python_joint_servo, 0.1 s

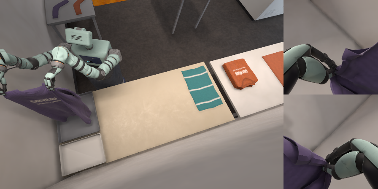R joints 111 49 -20 62 77 -91 40, 616 -223 724, 68 16 -71, 69 16 70, 0, tips 15 38 103, 20 48 106, 5 44 104. L joints 119 18 -14 68 50 -120 71, 553 23 723, 71 -1 -70, -70 1 -71, 0, tips 11 -43 101, 19 -48 106, 1 -45 104. Torso joints 255. Base. Camera 776 536 1430, -34 -2 -94, -13 99 3
right.servo_j([1.943, 0.863, -0.343, 1.087, 1.349, -1.583, 0.693])
right.gripper.move(0.000)
right.move_thumb(0.015, 0.038, 0.103)
right.move_index(0.020, 0.048, 0.106)
right.move_middle(0.005, 0.044, 0.104)
left.servo_j([2.079, 0.322, -0.247, 1.193, 0.876, -2.090, 1.237])
left.gripper.move(0.000)
left.move_thumb(0.011, -0.043, 0.101)
left.move_index(0.019, -0.048, 0.106)
left.move_middle(0.001, -0.045, 0.104)
torso.move(0.255)
base.move(0.000, 0.000, 0.000)

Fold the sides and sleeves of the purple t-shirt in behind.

right.move_thumb(0.018, 0.066, 0.085)
right.move_index(0.016, 0.024, 0.093)
right.move_middle(0.004, 0.035, 0.100)
left.move_thumb(0.018, -0.066, 0.086)
left.move_index(0.016, -0.025, 0.093)
left.move_middle(0.004, -0.036, 0.099)
